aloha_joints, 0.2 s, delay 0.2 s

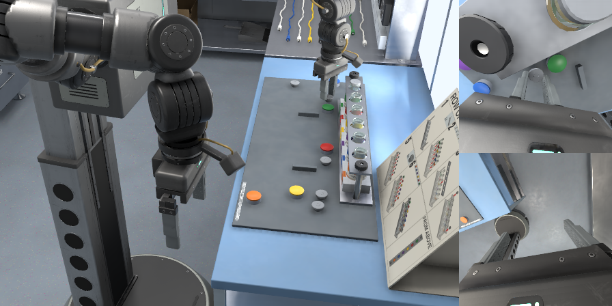R joints -18 124 19 117 -71 27 133, 395 -487 319, 0 0 -100, 0 -100 0, 110. L joints 91 54 -119 87 -62 2 -88, 506 469 43, 0 0 -100, -53 -85 0, 29. Torso joints 812. Base. Camera 651 -1112 915, -23 78 -58, 96 28 0
[1.591, 0.945, -2.081, 1.526, -1.075, 0.030, -1.538, 0.26, -0.320, 2.173, 0.325, 2.050, -1.238, 0.472, 2.327, 1.00, 0.812, 0.000, 0.000, 0.000]

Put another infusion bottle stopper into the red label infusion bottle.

[1.774, 0.977, -2.068, 1.620, -1.233, 0.094, -1.512, 0.18, -0.321, 2.173, 0.324, 2.049, -1.238, 0.472, 2.326, 1.00, 0.813, 0.000, 0.000, 0.000]
